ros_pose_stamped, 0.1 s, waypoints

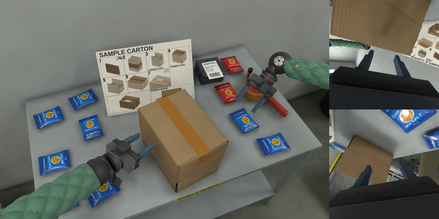R 788 -225 169, -22 71 -67, -64 -62 -44, 74. L 735 240 250, 39 -87 -29, 90 43 -7, 57. Base. Camera 240 385 1110, 55 -25 -80, -39 -92 2
right_pose: {position: {x: 0.7882, y: -0.2252, z: 0.1694}, orientation: {x: -0.870, y: 0.281, z: 0.234, w: 0.330}}
right_gripper: {position: 0.0739}
left_pose: {position: {x: 0.7347, y: 0.2395, z: 0.2503}, orientation: {x: 0.410, y: 0.691, z: -0.342, w: 0.488}}
left_gripper: {position: 0.0570}
base: {forward: 0.0000, left: 0.0000, turn_left: 0.000}

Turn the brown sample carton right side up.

right_pose: {position: {x: 0.7862, y: -0.1910, z: 0.1692}, orientation: {x: -0.821, y: 0.322, z: 0.301, w: 0.364}}
right_gripper: {position: 0.0800}
left_pose: {position: {x: 0.7365, y: 0.2415, z: 0.2384}, orientation: {x: 0.425, y: 0.659, z: -0.372, w: 0.497}}
left_gripper: {position: 0.0647}
base: {forward: 0.0001, left: 0.0000, turn_left: 0.000}
